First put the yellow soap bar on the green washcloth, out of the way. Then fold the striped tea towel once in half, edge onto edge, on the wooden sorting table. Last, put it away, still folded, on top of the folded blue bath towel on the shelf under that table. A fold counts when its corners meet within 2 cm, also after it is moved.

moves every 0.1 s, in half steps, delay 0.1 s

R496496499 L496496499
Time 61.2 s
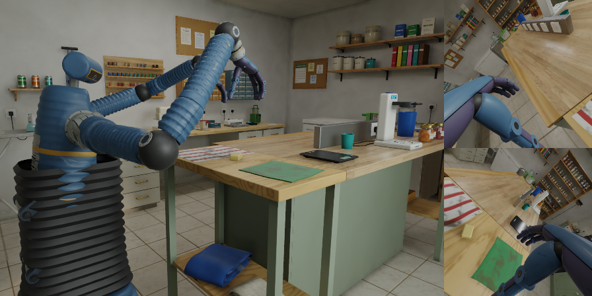C510 R522503546500600500578500563116t515473639i523611642m506611642r489611637e455539465 L490511703500600500423500437116t515527639i523389642m506389642r490388637e370499749

R496492499 L496492499
R496484499e500494500 L496482499e516512491
R494472499e500484500 L494472499e520512489
R494462499500500498500e498472500 L494462499500500498500e519502487
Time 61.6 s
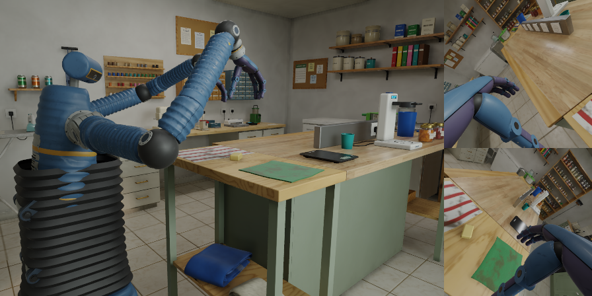C510 R522502546500600500578500563116t515473639i523611642m506611642r489611637e455538465 L490509703500600500422500437116t515527639i523389642m506389642r490388637e371499749

R494454499e496462497 L494452499e517492485
R494452501e493452495 L496454499e517490483
R498440502e489436492 L498444502e518478479
R498444502e491442492 L496446501e516474480
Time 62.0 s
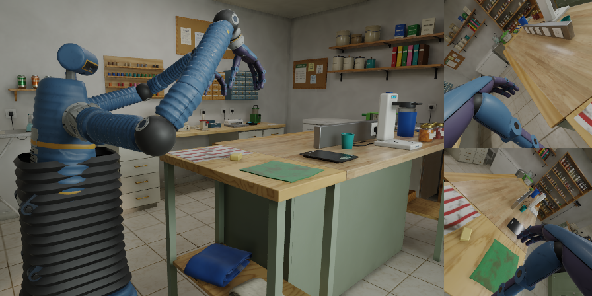C510 R521492546500600500578500563116t515473639i523611642m506611642r489611637e453528464 L489499702500600500422500437116t515527639i523389642m506389642r490388637e373498747

R496448499e493450495 L496452501e513474482
R498454502e495456495 L498454500e511472484
R498454502e494456497 L498454500e511470484
R496454501e494456497 L498454502e509470485
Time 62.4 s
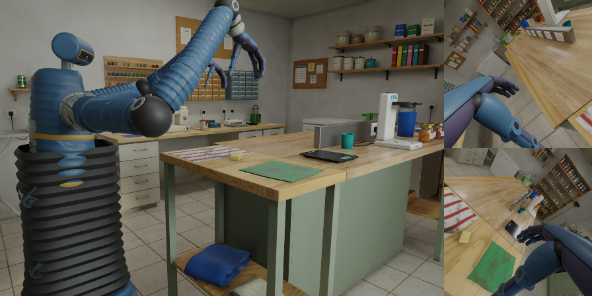C510 R522481546500600500578500563116t515473639i523611642m506611642r489612637e451515462 L489489702500600500423500437116t515527639i523389642m506389642r490388637e374491745

R496456501e496460497 L496458501e509472485
R498454502e495456495 L496458501e511474486
R498452500e495452495 L498454502e511472484
R496454499e496456497 L498456500e511470484
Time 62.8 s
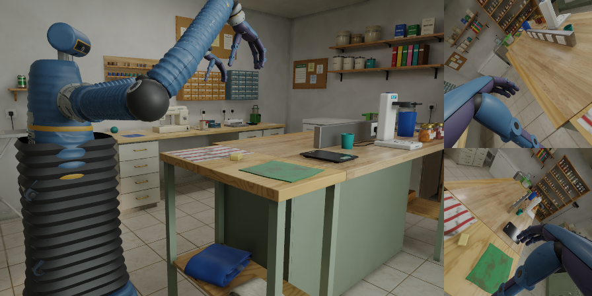C510 R522472546500600500578500563116t515473639i523611642m506611642r489612637e450504461 L489480702500600500422500437116t515527639i523389642m506389642r490388637e374485743

R496460501e498464498 L496462499e511474486
R498460502e498462498 L496462501e511474486
R498460502e500464500 L496462501e510474488
R498458502e500462500 L498460502e511472486
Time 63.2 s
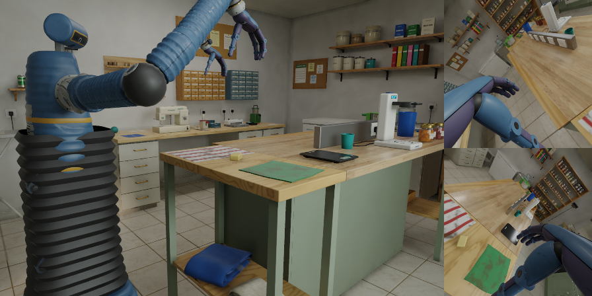C510 R522464546500600500578500563116t515473639i523611642m506611642r489611637e448493459 L490472702500600500423500437116t515527639i523389642m506389642r490388637e375479741

R496456501e500462500 L498456502e513472486
R496454501e496456497 L496456501e513474484
R496458501e500464500 L496462499e513476486
R498460502e500466500 L496462501e513476486
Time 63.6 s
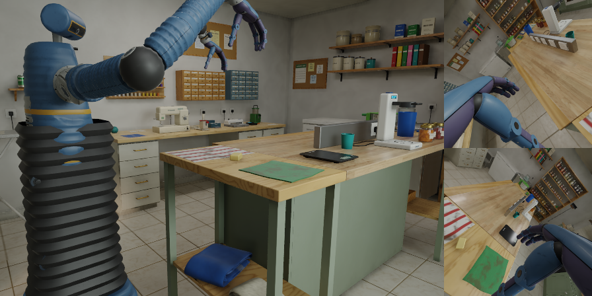C510 R522456546500600500578500563116t515473639i523611642m506611642r489612637e447483459 L490463703500600500423500437116t515527639i523389642m506389642r490388637e376473740

R498460502e502466500 L498462502e513476484
R496458501e500460500 L498460502e515478482
R496460501e500466500 L496462499e515482482
R496464499500500500500e502472500 L496466499e517486483
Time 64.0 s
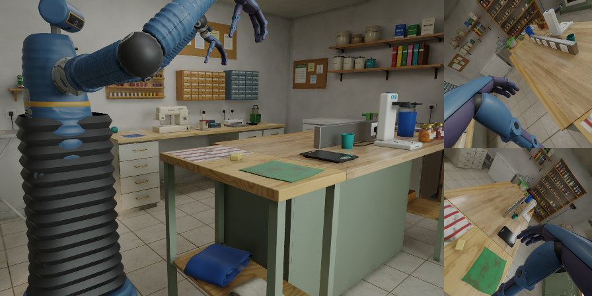C510 R522448546500600500578500563116t515473639i523611642m506611642r489611637e446474458 L490455703500600500423500437116t515527639i523389642m506389642r490388637e377468739

R496472499e509488506 L496472501e517492485
R496480501e516506511 L496480501e517498485
R498490502e512510510 Le515506484
Re505506505
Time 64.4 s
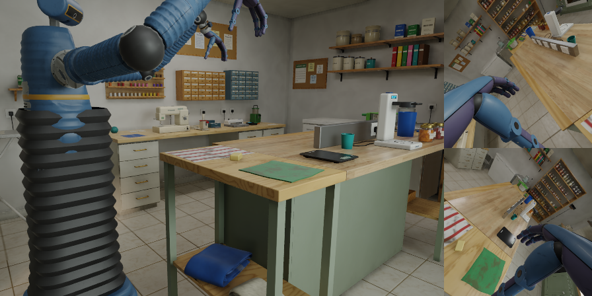C510 R522443547500600500578500563116t515473639i523611642m506611642r489611637e448470459 L490451703500600500423500437116t515527639i523389642m506389642r490388637e379466737

hold
hold
L494490501500500500500
R493496503t500502501i500498500m500498500r500498500
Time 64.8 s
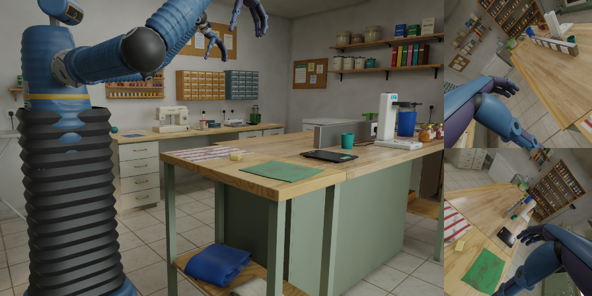C510 R522444546500600500578500563116t515473639i523611642m506611642r489611637e448471459 L490451703500600500422500437116t515527639i523389642m506389642r490388637e379467737

R494514509500496500500t500505502i500495500m500495500r500495500e520542516
R495536517500492500500t500507502i500492500m500492500r500492500e534578535
R495562530500488500500t500509502i500495500m500495500r500495500
R491582537500486500500t500504501i500495500m500495500r500495500
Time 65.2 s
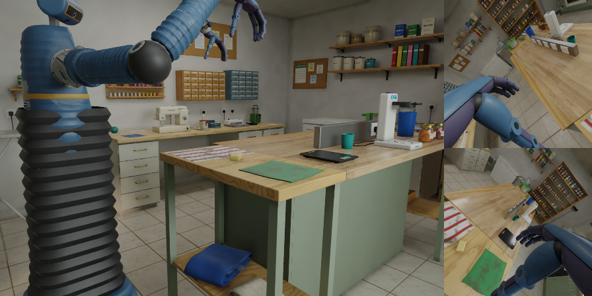C510 R522449549500600500575500566110t515479641i523604642m506604642r489605637e452479463 L490451703500600500423500437116t515527639i523389642m506389642r490388637e379467737

R491590541500484500500t500502500i500499500m500499500r500495500
R489588541498484500500t500506501i500496500m500498500r500496500 L494494501
R487588540498484500500t500501500i500499500r500499500
R489588541500484500500t500501500i500499500r500499500
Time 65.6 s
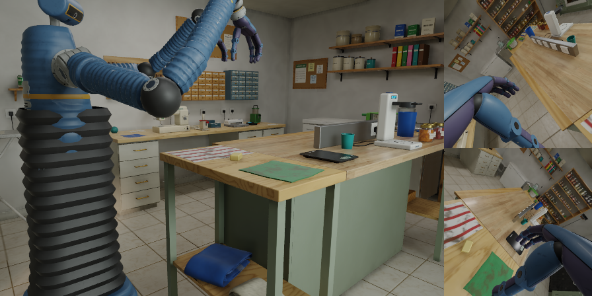C510 R521469557500600500567500574100t515486642i523600642m506602642r490600637e456502471 L490451703500600500422500437116t515527639i523389642m506389642r490388637e379467737

R491590541500484502500t500507501i500495500m500497500
R493590539500484500500t500499500i500499500m500499500
R493590539500484500500t500503501i500497500m500498500
R491590541500484500500t500495499i500502500
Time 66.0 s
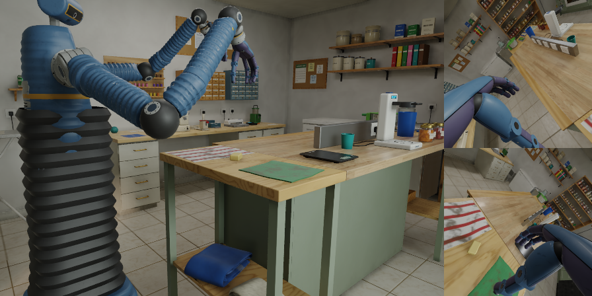C510 R520490566500600500558500582096t515487642i523598642m506600642r490599637e454518476 L490451703500600500423500437116t515527639i523389642m506389642r490388637e379467737

R491590539500484500500
R491590541500484500500
R491590541500484500500
R491590541500484500500
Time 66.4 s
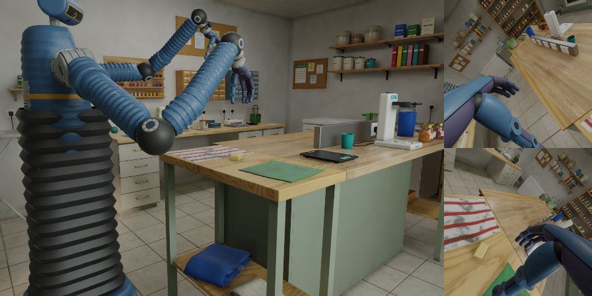C510 R519508574500600500549500587099t515484642i523599642m506599642r490599637e450531480 L490451703500600500423500437116t515527639i523389642m506389642r490388637e379467737

R491590539500484500500
R491590539500484500500e478554520 L496496499
R491590541500482500500e479554525
R490590543502482498500
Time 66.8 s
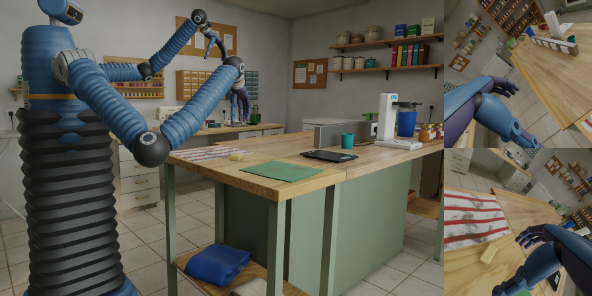C510 R517528582499600499538501592100t515484642i523599642m506599642r490599637e445541483 L490451703500600500423500437116t515527639i523389642m506389642r490388637e379467736

R492588545502486498500
R492584545500492500500
R491566539
R493544529
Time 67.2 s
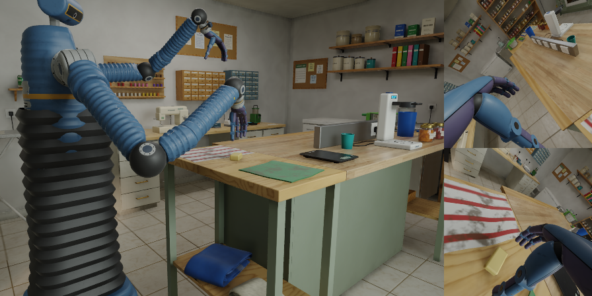C510 R516550593499600500528501596100t515484642i523599642m506599642r490599637e441550487 L490451703500600500423500437116t515527639i523389642m506389642r490388637e379467736

R495520517
hold
R496496499
hold
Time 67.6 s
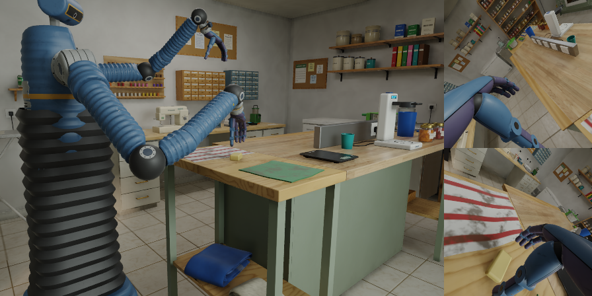C510 R515554596500600500528500596100t515484642i523599642m506599642r490599637e440553489 L490451703500600500423500437116t515527639i523389642m506389642r490388637e379467736

hold
hold
hold
R496492501
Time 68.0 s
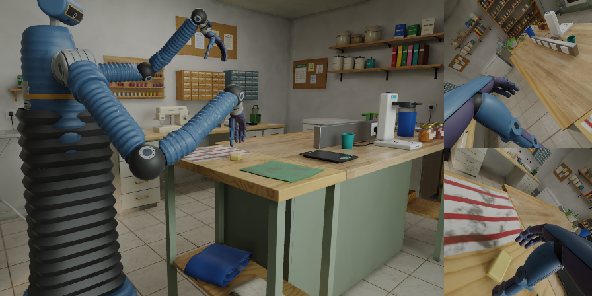C510 R515554595500600500528500596100t515484642i523599642m506599642r490599637e440553489 L490451703500600500423500437116t515527639i523389642m506389642r490388637e379467736

R496490501
R496492499
hold
hold
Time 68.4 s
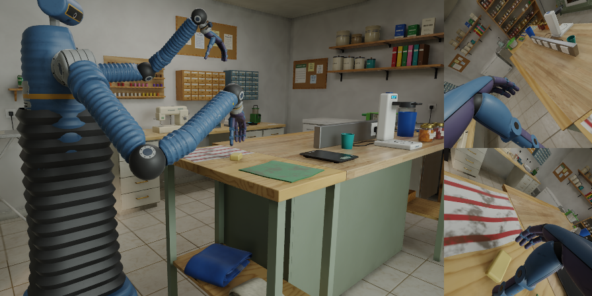C510 R515554595500600500528500596100t515484642i523599642m506599642r490599637e440553489 L490451703500600500423500437116t515527639i523389642m506389642r490388637e379467736

R498508502500502500500t500501500i500499500m500499500
R498524502500506500500t500502500i500498500m500498500r500498500
R498540502500508500500
R498548502500510498500r500499500e475530506
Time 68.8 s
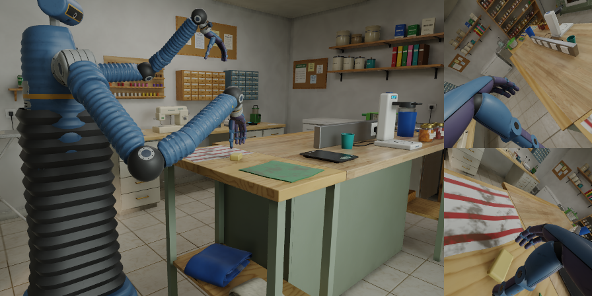C510 R515558596499600500531500595097t515486642i523598642m506598642r490598637e439554489 L490451703500600500423500437116t515527639i523389642m506389642r490388637e379467736

R496546501
R496538501
R498528500500500500500
R498520500
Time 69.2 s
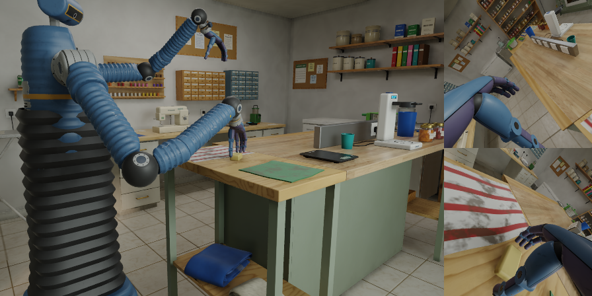C510 R515568596500600500534500594096t515486642i523597642m506597642r490598637e434559489 L490451703500600500423500437116t515527639i523389642m506389642r490388637e380467736

R498508502
hold
hold
hold
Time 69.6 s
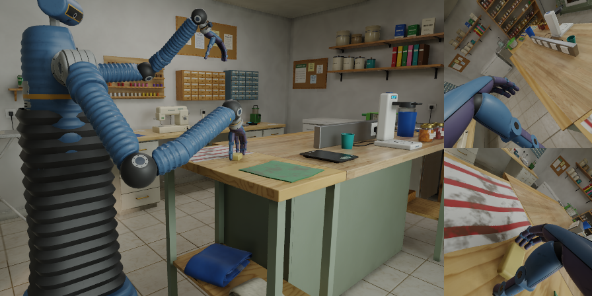C510 R515570596500600500535500594096t515486642i523597642m506597642r490598637e433560489 L490451703500600500423500437116t515527639i523389642m506389642r490388637e380467736

Rt500502500i500497500m500497500r500496500
Rt499503502i500493500m500493500r500493500
R496496499t500508500i500490500m500490500r500490500
Rt500509500i500489500m500489500r500490500
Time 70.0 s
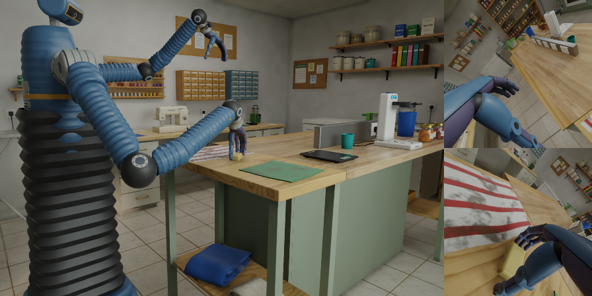C510 R515570596500600500535500594089t515488643i523592642m506592642r490592637e433560489 L490451703500600500423500437116t515527639i523389642m506389642r490388637e380467736

Rt500509500i500490500m500489500r500489500
Rt500506500i500495500m500495500r500495500
Ri500495500m500495500r500495500
Rt501503503i500498500m500499500r500499500
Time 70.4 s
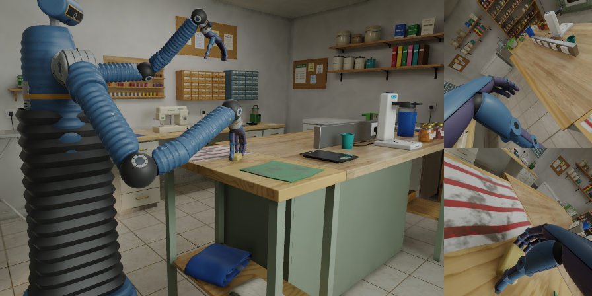C510 R515570596500600500535500594077t515491641i523583642m506583643r490583638e433560489 L490451703500600500423500437116t515527639i523389642m506389642r490388637e380467736

Rt500509506i500494499m500496499r500499500
Rt500516505i499491498m500494498r500498499
Ri499491498r500497499
Ri499491499m500495499
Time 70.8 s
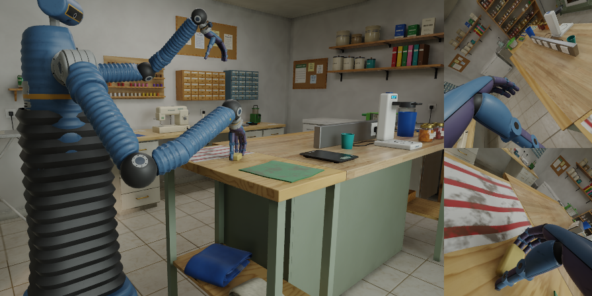C510 R515570596500600500535500594073t515494645i523581642m506582642r490583637e433560489 L490451703500600500423500437116t515527639i523389642m506389642r490388637e380467736

Rt500515503i500492499r500498500
hold
hold
R506478491
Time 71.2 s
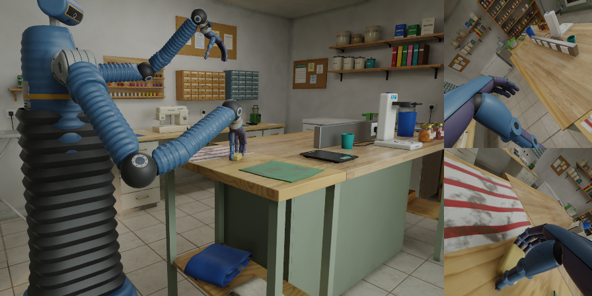C510 R515570596500600500535500594072t515495645i523581642m506582642r490583637e433560489 L490451703500600500423500437116t515527639i523389642m506389642r490388637e380467736

R514456480
R529440463
R542436445500502500500
R555450429500504500500e517470485
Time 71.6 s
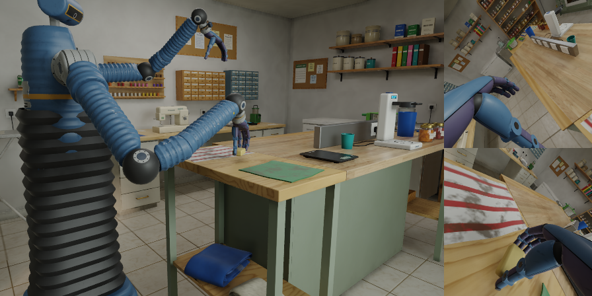C510 R520561590500600500535500594072t515495645i523581642m506582642r490583637e436556487 L490451703500600500423500437116t515527639i523389642m506389642r490388637e380467736

R561470421500504500500e510478488
R563486420500504500500
R565492418500504500500
R565496418498504500500
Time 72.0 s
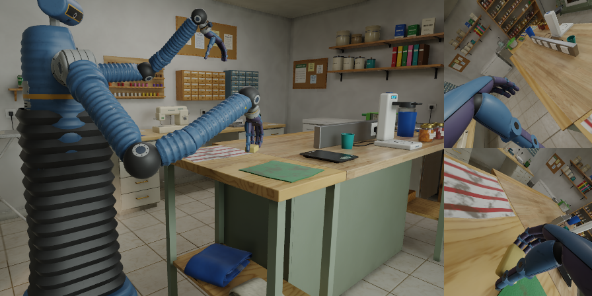C510 R534557573499600501537500593072t515495645i523581642m506582642r490583637e438550483 L490451703500600500423500437116t515527639i523389642m506389642r490388637e379467736

R563496418498504498500
R563498420498504498500
R563500420500504500500
R558508423500504500500
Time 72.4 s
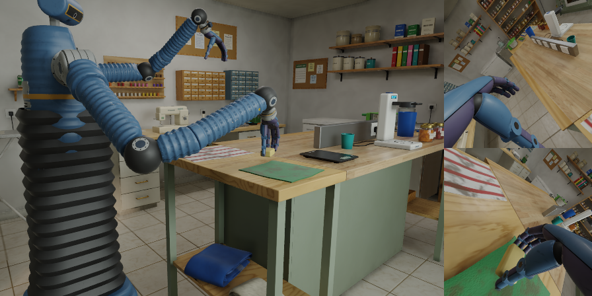C510 R548557556499600500540500592072t515495645i523581642m506582642r490583637e440545480 L490451703500600500423500437116t515527639i523389642m506389642r490388637e379467736

R551522432498504498500
R537534450
R524536468
R511532484
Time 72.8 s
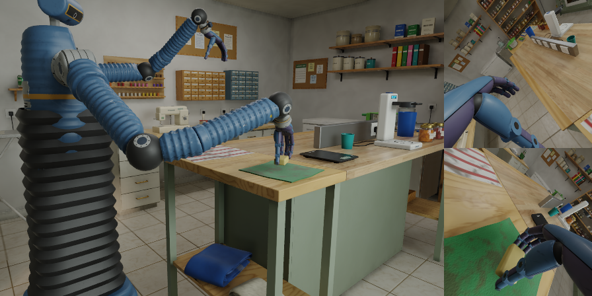C510 R559563543500600500542500591072t515495645i523581642m506582642r490583637e441543480 L490451703500600500423500437116t515527639i523389642m506389642r490388637e379467737

R504524491t500509501i499493499m500496499
R501512496t500503501i500498500m500499500r500499500
R498500500500500500500t500500501i500501500m500501500r500501500
Rt500501499
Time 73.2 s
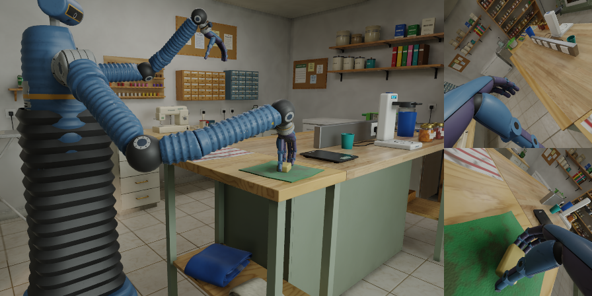C510 R560569541500600500542500591074t514493645i523581642m506582642r490583637e441544480 L490451703500600500423500437116t515527639i523389642m506389642r490388637e379467737

Rt500500497i500501500m500501500r500502500
Rt500500498i500501500m500501500
Rt501501500i500503500m500503500r500503500
Rt500493499i500508500m500509500r500507500
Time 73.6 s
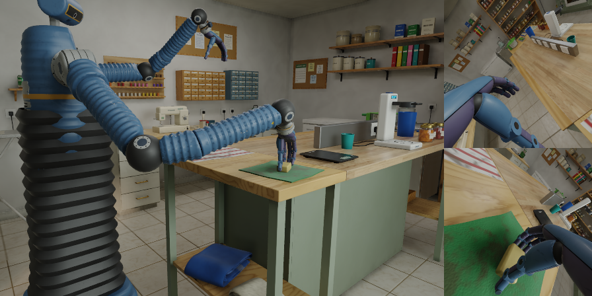C510 R560568541500600500542500591078t514491642i523584642m506584642r489585637e441544480 L490451703500600500423500437116t515527639i523389642m506389642r490388637e379467737

Rt500488496i500512500m500512500r500510500
Rt500491497i500509500m500508500r500508500
Rt500497500i500504500
Rt501503502
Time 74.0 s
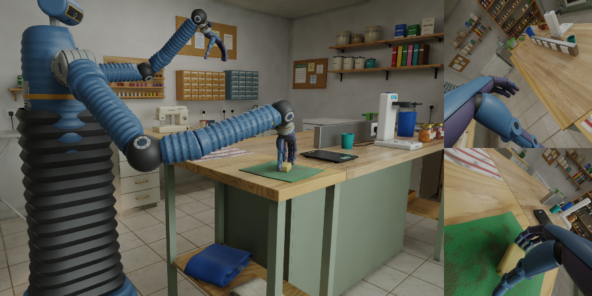C510 R560568541500600500542500591099t514481640i523595642m506595642r489595638e441544480 L490451703500600500423500437116t515527639i523389642m506389642r490388637e379467736

Rt500502501
Rt500503499
Rt500502499
Rt500503500
